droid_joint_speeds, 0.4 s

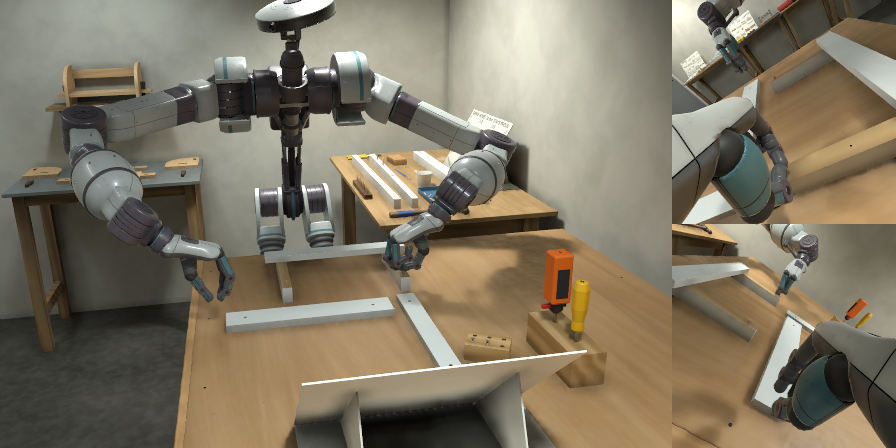R joints 110 55 -103 81 141 -58 -87, 738 -271 880, 0 20 -98, 0 98 20, 8, tips 22 44 154, 30 73 155, 6 72 154. L joints 68 58 -53 104 99 -62 -53, 634 214 841, 1 -10 -100, -12 99 -10, 0, tips 24 -51 132, 28 -64 133, 9 -56 79. Torso joints 453. Base. Camera 2153 -198 1496, -94 15 -31, 16 99 -3

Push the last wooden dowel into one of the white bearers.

[0.00, 0.01, 0.00, 0.01, 0.00, 0.00, 0.00, 0.93, 0.000, 0.000, 0.000, 0.000, 0.000, 0.000, 0.000, 0.000, 0.000, 0.03, 0.02, 0.00, 0.04, 0.01, -0.02, 0.04, 1.00, 0.000, 0.000, 0.000, 0.000, 0.000, 0.000, 0.000, 0.000, 0.000, 0.000, 0.000, 0.000, 0.000]
